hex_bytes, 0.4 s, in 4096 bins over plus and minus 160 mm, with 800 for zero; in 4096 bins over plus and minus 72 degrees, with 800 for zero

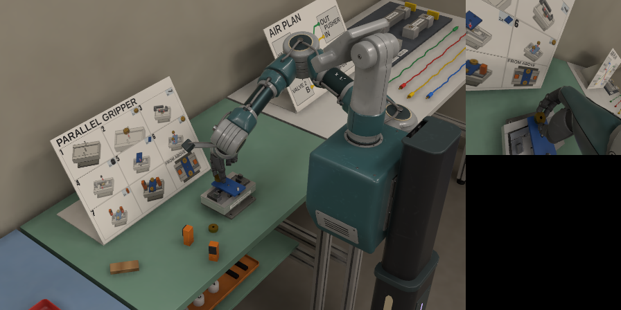R -40 1087 1407, 1 100 -1, -15 1 99, 14, tips 8 32 123, 25 60 125, 6 61 124, -10 42 57, -22 41 51. Base. Camera 1162, 0 59 81, 100 0 0

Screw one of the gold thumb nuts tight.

800800800800800800CD072B6438B68358E584A80A8DE85E8017F180F7FC7FF80E800800800
